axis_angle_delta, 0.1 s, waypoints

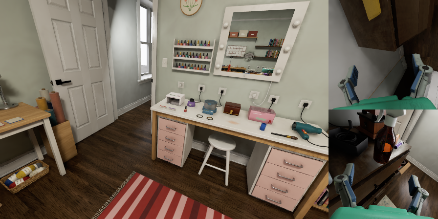R 546 -707 1037, 60 -67 -43, -74 -67 1, 116. L 524 301 1077, 70 2 -71, -71 -2 -71, 116. Base. Camera 2959 -288 1353, -82 -41 -40, -46 89 5

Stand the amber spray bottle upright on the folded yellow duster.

right position: 0.5 -0.6 0.2; rotation: 0.24 -0.97 0.00 0.7
left position: 0.0 0.0 0.0; rotation: -0.99 -0.16 0.05 0.1
base: 0.0 0.0 0.0
